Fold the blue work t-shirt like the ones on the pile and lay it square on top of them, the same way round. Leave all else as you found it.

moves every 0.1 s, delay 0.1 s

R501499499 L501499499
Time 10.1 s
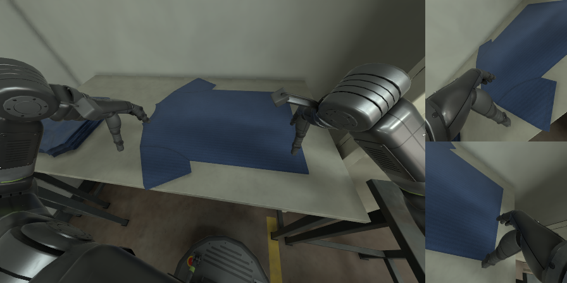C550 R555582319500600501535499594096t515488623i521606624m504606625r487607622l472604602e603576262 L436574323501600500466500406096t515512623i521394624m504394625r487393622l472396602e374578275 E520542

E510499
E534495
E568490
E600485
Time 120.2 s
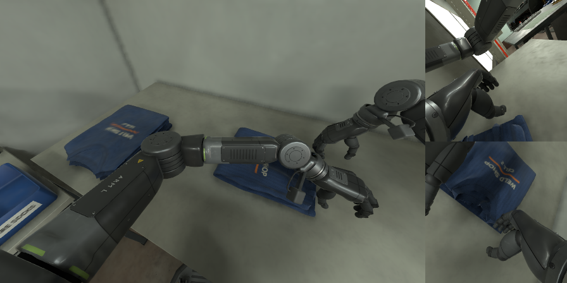C547 R601598323535592482417539540050t515514624i521580626m504580625r488580621l472582610e625565254 L581598280539590481418543538050t515486625i521421625m504421625r487421622l473418610e467570305 E505538

R498473500 L495473496e498472505
R498482499 L497482497
hold
hold
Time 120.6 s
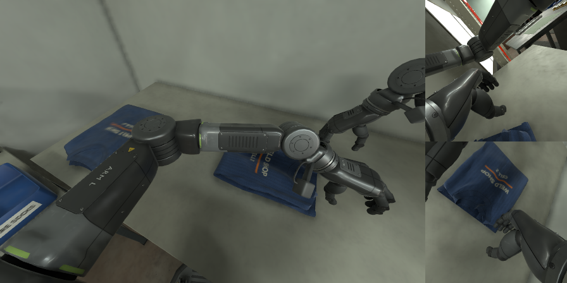C547 R600589323535592482417539540050t515514624i521580626m504580625r488580621l472582610e625562257 L580588279539590481418543538050t515486625i521421625m504421625r487421622l473418610e466560307 E505538

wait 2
R499498499
hold
R498498500
R497498501
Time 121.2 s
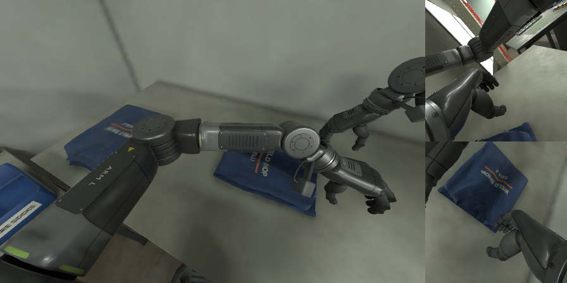C547 R600589323535592482417540539050t515514624i521580626m504580625r488580621l472582610e625562257 L580588279539590481418543538050t515486625i521421625m504421625r487421622l473418610e465561307 E505538

hold
hold
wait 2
R498499500 L498498499 B500499500
R497499500 L496498500 B499498500
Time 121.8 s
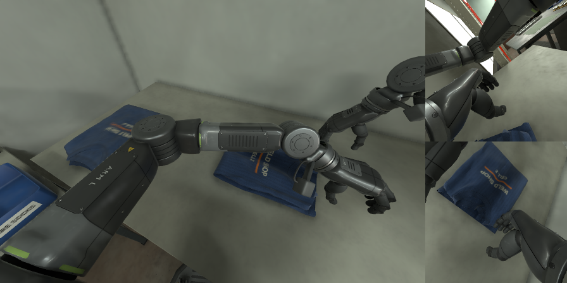C547 R600589324535592482417540539050t515514624i521580626m504580625r488580621l472582610e624562258 L580588279539590481418543538050t515486625i521421625m504421625r487421622l473418610e465561307 E505538

R495499501 L495499501 B498496500
R494498501 L494499502 B498495500
R492498502 L493499502 B498494500
R491499503 L491499503 B497492500
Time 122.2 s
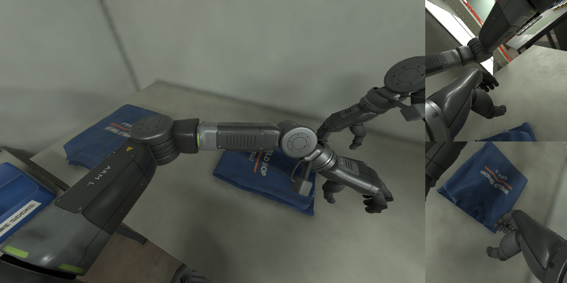C547 R599589324535592482417540539050t515514624i521580626m504580625r488580621l472582610e624562259 L579588280539590481418543538050t515486625i521421625m504421625r487421622l473418610e464561307 E505538

R489499504 L489499504 B496491500
R489498504 L489499504 B496490500
R488498505 L488498504 B496489500
R486499506 L486499505 B496488500
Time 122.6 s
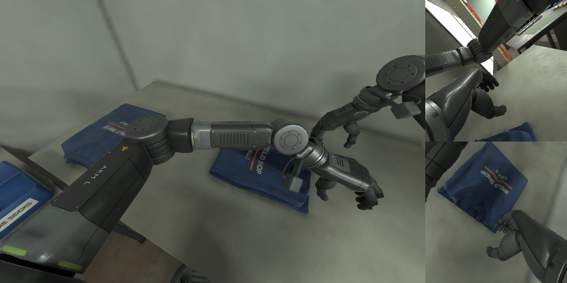C547 R595588326535592482417540539050t515514624i521580626m504580625r488580621l472582610e622562262 L575588282539590481418543539050t515486625i521421625m504421625r487421622l473418610e460562308 E505538

R486499506 L486499506 B495487500
R485499506 L485499506 B494486500
R484498506 L484499506 B494486500
R483498506 L483499506 B494485500
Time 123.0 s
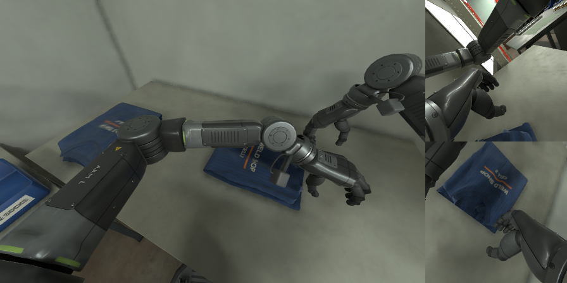C548 R589589329535592482417540539050t515514624i521580626m504580625r488580621l472582610e620563265 L570588284539590481418543538050t515486625i521421625m504421625r487421622l473418610e455563309 E505538

R482498507 L482499507e485500502 B494485500
R483499507 L483499508 B494484500
R483499507 L483499508 B494484500
R483499507 L483499507 B494484500
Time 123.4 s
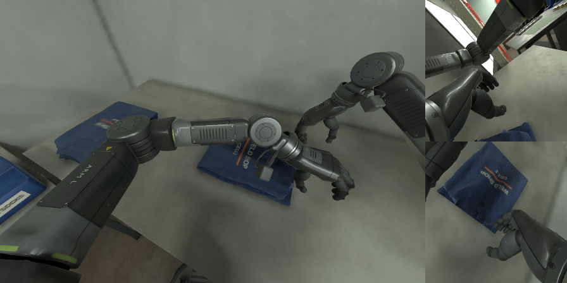C548 R583588332535592482417540539050t515514624i521580626m504580625r488580621l472582610e617563270 L563588288539590481418543538050t515486625i521421625m504421625r487421622l473418610e449563309 E505538

R483499507 L483499507 B494484500
R482498507 L482498507 B494484500
R483498507 L483499507 B494485500
R483499507 L483499507 B494486500
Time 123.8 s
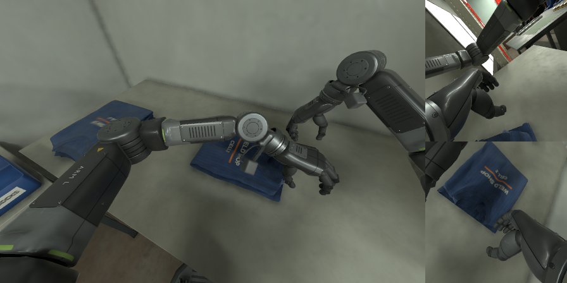C548 R576588335535592482417540539050t515514624i521580626m504580625r488580621l472582610e612563274 L557588291539590481418543538050t515486625i521421625m504421625r487421622l473418610e442565309 E505538

R484499507 L484499506 B494486500
R484499506e492496509 L485499506 B495486500
R486498505 L486499505 B495487500
R487499505 L487499506e489499499 B495488500
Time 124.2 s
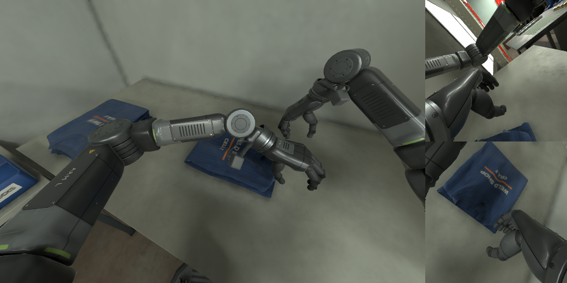C548 R571588338536592482417540539050t515514624i521580626m504580625r488580621l472582610e609563278 L552588293539590481418543538050t515486625i521421625m504421625r487421622l473418610e438566309 E505538

R487499505 L487498505 B496489500
R488498504 L488498504 B496490500
R490499504 L490499504 B497491500
R492498503 L491499503 B497493500
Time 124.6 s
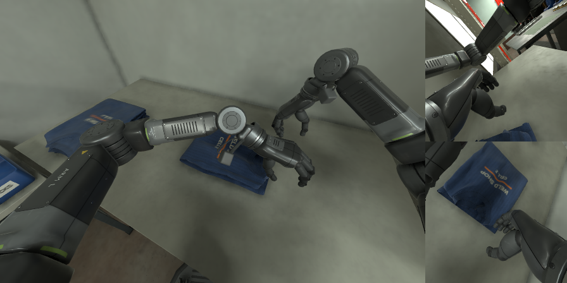C547 R567589340535592482417540539050t515514624i521580626m504580625r488580621l472582610e606562280 L547588296539590481418543538050t515486625i521421625m504421625r487421622l473418610e433566309 E505538

R492498503 L493499502 B498494500
R493499502 L493500502 B498495500
R495498501 L495499501 B498496500
hold
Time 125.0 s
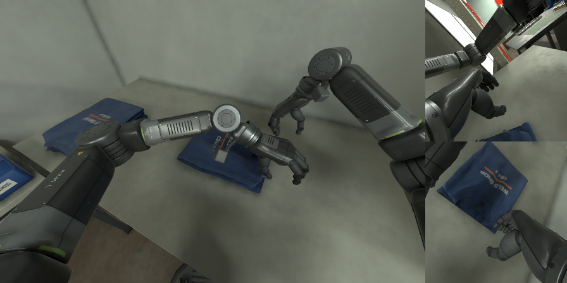C547 R564589342535592482417540539050t515514624i521580626m504580625r488580621l472582610e604562282 L544588297539590481418543538050t515486625i521421625m504421625r487421622l473418610e431567308 E505538

R498498499
hold
hold
hold
